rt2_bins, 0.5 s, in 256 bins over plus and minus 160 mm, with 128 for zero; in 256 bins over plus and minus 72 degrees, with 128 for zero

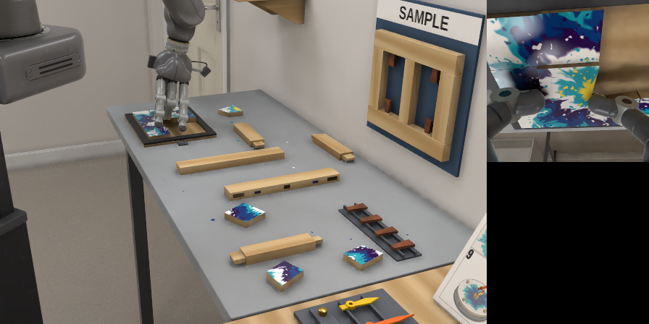R 614 107 847, -18 18 -97, -72 -70 1, 43, tips 0 -36 159, 30 127 155, 0 31 160, -30 126 155. Base. Camera -577 -792 1355, 80 44 -40, 48 -88 0

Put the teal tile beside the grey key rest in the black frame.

0 128 128 128 128 128 128 173 128 123 130 128 128 128 128 139 131 128 128 128 128 128 128
